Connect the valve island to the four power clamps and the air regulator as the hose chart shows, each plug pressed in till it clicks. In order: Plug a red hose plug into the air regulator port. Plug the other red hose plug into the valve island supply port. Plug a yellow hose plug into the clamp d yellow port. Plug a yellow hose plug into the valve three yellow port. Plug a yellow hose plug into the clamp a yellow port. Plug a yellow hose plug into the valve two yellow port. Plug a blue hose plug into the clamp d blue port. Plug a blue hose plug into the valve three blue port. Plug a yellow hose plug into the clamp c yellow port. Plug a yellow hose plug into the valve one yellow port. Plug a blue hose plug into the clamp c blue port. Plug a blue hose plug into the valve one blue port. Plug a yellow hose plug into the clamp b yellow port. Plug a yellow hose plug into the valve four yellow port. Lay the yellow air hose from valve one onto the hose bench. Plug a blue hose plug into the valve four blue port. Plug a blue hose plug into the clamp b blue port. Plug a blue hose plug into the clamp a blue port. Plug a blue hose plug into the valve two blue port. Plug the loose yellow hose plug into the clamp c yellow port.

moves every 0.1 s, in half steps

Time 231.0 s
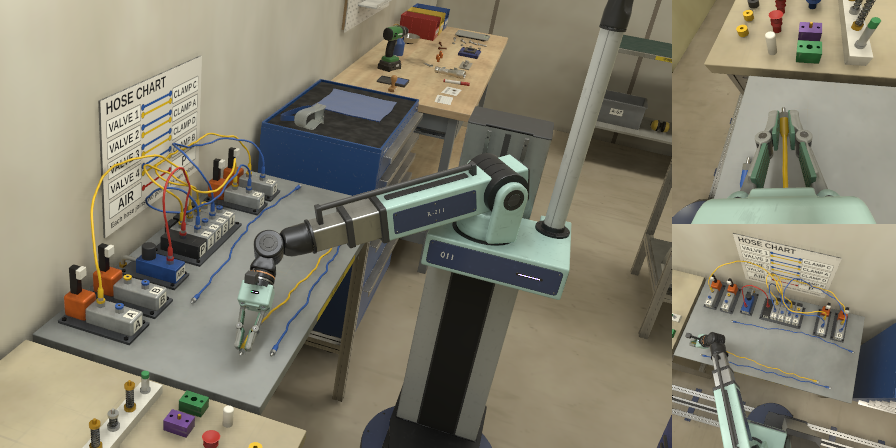C528 R476742557490563423401500513011e505700609

R481358523540464499500
R477366527542460499500
R471378529544458503500
R465390531546458504500
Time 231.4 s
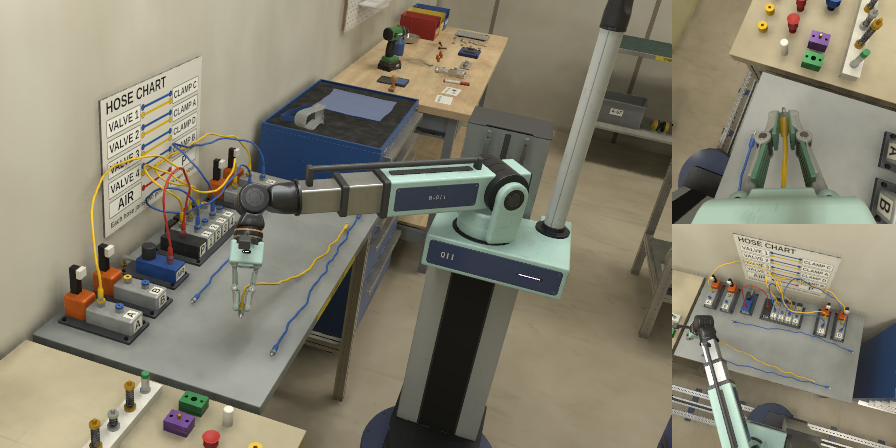C528 R472720561505580440400500491011e493674604

R457402535546458506500
R451414538544458509500
R445428542542458513500
R441438544543458515500
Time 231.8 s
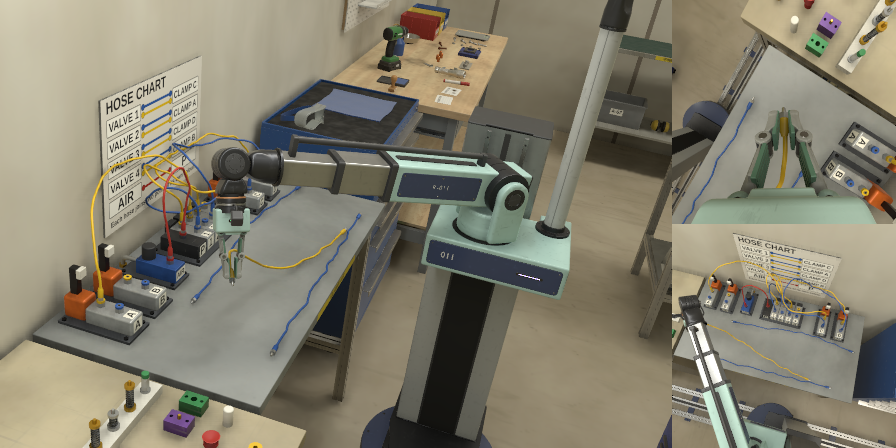C528 R465705567512593464405500468011e482655597

R438450546543458519500
R432458548543458521500
R430468550541458523500
R426476553539458525500
